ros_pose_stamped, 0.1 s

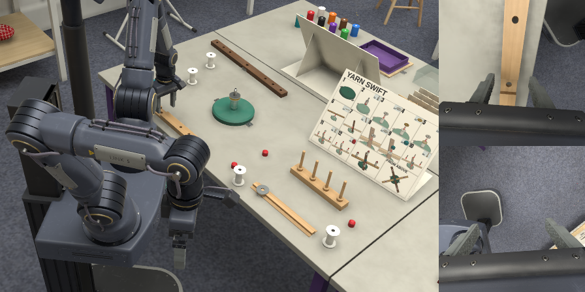R 287 -397 414, 0 0 -100, 0 -100 0, 110. L 105 499 61, 0 0 -100, -70 -72 0, 57. Base. Camera 357 -1062 1260, -2 75 -66, 99 8 7
right_pose: {position: {x: 0.2871, y: -0.3971, z: 0.4143}, orientation: {x: -1.000, y: 0.000, z: 0.001, w: 0.000}}
right_gripper: {position: 0.1100}
left_pose: {position: {x: 0.1048, y: 0.4988, z: 0.0609}, orientation: {x: -0.926, y: 0.377, z: 0.000, w: 0.001}}
left_gripper: {position: 0.0568}
base: {forward: 0.0000, left: 0.0000, turn_left: 0.000}

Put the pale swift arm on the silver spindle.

right_pose: {position: {x: 0.2878, y: -0.3966, z: 0.4144}, orientation: {x: -1.000, y: 0.000, z: 0.001, w: 0.000}}
left_pose: {position: {x: 0.1047, y: 0.4996, z: 0.0525}, orientation: {x: -0.925, y: 0.379, z: -0.001, w: 0.001}}
